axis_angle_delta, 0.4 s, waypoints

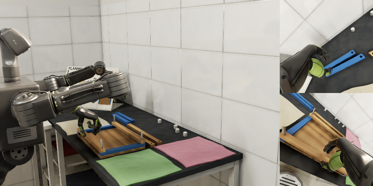R 323 -21 66, 3 1 -100, 100 -3 3, 33, tips 14 23 124, 24 70 125, 7 71 125, -10 41 62, -22 40 55. L 628 291 119, 0 0 -100, -100 0 0, 31, tips 15 -24 124, 24 -70 126, 7 -70 125, -10 -40 66, -22 -39 59. Base. Camera -142 -1356 549, 47 86 -21, 87 -49 -3

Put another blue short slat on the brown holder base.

right position: 0.5 -0.7 1.3; gripper: 3.2; thumb: 0.1 0.1 0.0; index: 0.0 0.0 0.0; middle: 0.0 0.0 0.0; ring: 0.0 0.0 0.3; little: 0.1 -0.1 0.3
left position: 0.2 0.0 -0.4; gripper: 3.2; thumb: 0.0 0.0 0.0; index: -0.1 0.0 0.0; middle: 0.0 0.0 0.0; ring: 0.0 0.0 0.0; little: 0.0 0.0 0.0
base: 0.0 0.0 0.0
